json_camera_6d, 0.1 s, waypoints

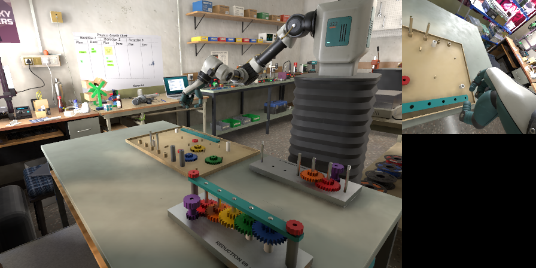R -44 -116 1125, 3 95 30, -100 5 -6, 13, tips 18 27 106, 18 66 108, 6 43 74, -10 40 66, -22 39 59. Base. Camera 1160, -3 -95 -30
{"arm": {"position": [-0.044, -0.116, 1.125], "rotation": [0.068, 0.299, -0.952, -0.997, 0.050, -0.055], "gripper": 0.013, "thumb": [0.018, 0.027, 0.106], "index": [0.018, 0.066, 0.108], "middle": [0.006, 0.043, 0.074], "ring": [-0.010, 0.040, 0.066], "little": [-0.022, 0.039, 0.059]}, "base": [0.000, 0.000, 0.000]}

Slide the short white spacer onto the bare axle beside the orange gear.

{"arm": {"position": [-0.044, -0.116, 1.124], "rotation": [0.068, 0.299, -0.952, -0.997, 0.050, -0.055], "gripper": 0.013, "thumb": [0.018, 0.027, 0.106], "index": [0.018, 0.066, 0.108], "middle": [0.006, 0.043, 0.073], "ring": [-0.010, 0.041, 0.066], "little": [-0.021, 0.039, 0.059]}, "base": [-0.009, -0.047, 0.050]}
